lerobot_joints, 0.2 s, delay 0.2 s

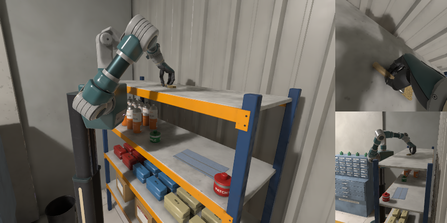R joints 143 -3 -88 95 108 -68 69, 315 266 1414, 0 1 -100, 81 59 1, 13, tips 15 28 124, 21 57 125, 4 55 125, -13 54 121, -28 53 109. Torso joints 853. Camera 427 -751 1490, -9 97 -24, 99 10 3
{"j1.pos": 143.2, "j2.pos": -3.0, "j3.pos": -88.2, "j4.pos": 95.5, "j5.pos": 108.2, "j6.pos": -67.7, "j7.pos": 69.1, "grip.pos": 13, "thumb_x.pos": 15.2, "thumb_y.pos": 28.3, "thumb_z.pos": 124.0, "index_x.pos": 20.5, "index_y.pos": 56.7, "index_z.pos": 125.2, "middle_x.pos": 4.0, "middle_y.pos": 55.1, "middle_z.pos": 125.2, "ring_x.pos": -12.8, "ring_y.pos": 53.5, "ring_z.pos": 121.5, "little_x.pos": -27.9, "little_y.pos": 52.5, "little_z.pos": 109.5, "t1.pos": 853.4}

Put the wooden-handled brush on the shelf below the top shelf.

{"j1.pos": 143.1, "j2.pos": -2.1, "j3.pos": -87.5, "j4.pos": 95.3, "j5.pos": 108.8, "j6.pos": -68.4, "j7.pos": 67.8, "grip.pos": 0, "thumb_x.pos": 17.0, "thumb_y.pos": 50.4, "thumb_z.pos": 116.9, "index_x.pos": 20.0, "index_y.pos": 45.0, "index_z.pos": 121.1, "middle_x.pos": 4.7, "middle_y.pos": 48.6, "middle_z.pos": 122.4, "ring_x.pos": -11.6, "ring_y.pos": 50.8, "ring_z.pos": 120.4, "little_x.pos": -27.9, "little_y.pos": 51.6, "little_z.pos": 109.5, "t1.pos": 853.3}
